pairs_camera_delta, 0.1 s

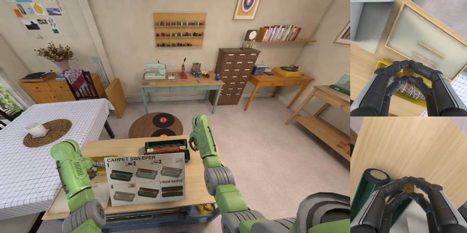R 142 220 834, 0 76 65, 62 51 -59, 0, tips 19 -6 146, 18 6 147, -18 6 147, -18 -5 147. L -491 342 685, 0 77 64, -85 34 -40, 0, tips 19 6 146, 18 -6 146, -18 -6 146, -18 6 146. Base. Camera 1703, 0 -76 -65

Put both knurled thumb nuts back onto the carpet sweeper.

R: position x=-9 y=-4 z=-1 rotation rx=-0.1 ry=-11.3 rz=-9.8 thumb thumb_x=+0 thumb_y=+6 thumb_z=-3 index index_x=+0 index_y=-11 index_z=-5 middle middle_x=+0 middle_y=-11 middle_z=-5 ring ring_x=+0 ring_y=+12 ring_z=-5 | L: position x=+1 y=-42 z=+43 rotation rx=+0.5 ry=-7.8 rz=-6.0 thumb thumb_x=+0 thumb_y=-7 thumb_z=-3 index index_x=+0 index_y=+11 index_z=-5 middle middle_x=+0 middle_y=+10 middle_z=-5 ring ring_x=+0 ring_y=-11 ring_z=-5 | base forward=+0 left=+0 turn_left=+0.0
